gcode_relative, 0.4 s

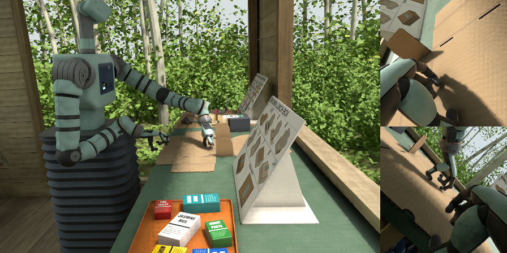R 315 -42 18, 43 0 -90, 90 -1 43, 26, tips 13 13 91, 13 66 91, 5 36 62. L 520 -15 1, 0 0 -100, -41 91 -1, 26, tips 13 -13 91, 13 -66 91, 5 -36 62. Base. Camera 556 -1359 434, -8 97 -24, 100 7 -6

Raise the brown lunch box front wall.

T1 G91 G1 X11.9 Y0.1 Z-19.0 A-0.1 B0.7 C0.0 S25.5
T2 G91 G1 X0.9 Y-0.1 Z2.1 A0.0 B0.0 C0.0 S36.6
T2 M100 (thumb) -0.3 1.2 -0.5
